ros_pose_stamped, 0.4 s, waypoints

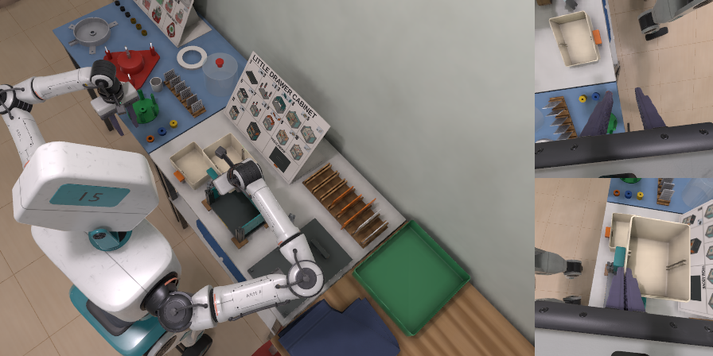R 427 -17 232, 10 49 -86, 98 -19 1, 2. L 350 340 247, 0 0 -100, -98 18 0, 44. Base. Camera 30 -464 1402, 37 26 -89, 65 -76 5
right_pose: {position: {x: 0.4269, y: -0.0169, z: 0.2316}, orientation: {x: -0.745, y: -0.614, z: -0.203, w: 0.163}}
right_gripper: {position: 0.0024}
left_pose: {position: {x: 0.3497, y: 0.3400, z: 0.2465}, orientation: {x: 0.639, y: -0.770, z: 0.001, w: 0.002}}
left_gripper: {position: 0.0441}
base: {forward: 0.0000, left: 0.0000, turn_left: 0.000}

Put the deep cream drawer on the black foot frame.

right_pose: {position: {x: 0.3729, y: -0.0897, z: 0.2177}, orientation: {x: -0.745, y: -0.615, z: -0.199, w: 0.164}}
right_gripper: {position: 0.0000}
left_pose: {position: {x: 0.3495, y: 0.3399, z: 0.2467}, orientation: {x: 0.639, y: -0.769, z: 0.000, w: 0.000}}
